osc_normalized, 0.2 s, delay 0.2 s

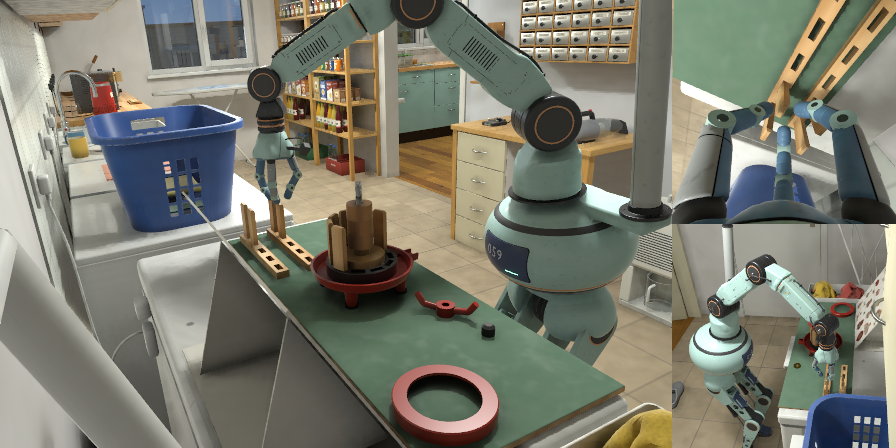R 522 -240 131, 0 -1 -100, 100 8 0, 28, tips 0 -22 147, 19 11 146, -19 11 147. Base. Camera 809 881 473, -33 -88 -34, -93 37 -6

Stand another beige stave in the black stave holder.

[0.005, -0.006, -0.066, 0.020, 0.001, 0.014, 0.62, 0.000, 0.000, 0.000, 0.000, 0.000, 0.000, 0.000, 0.000, 0.000, 0.000, 0.000, 0.000]
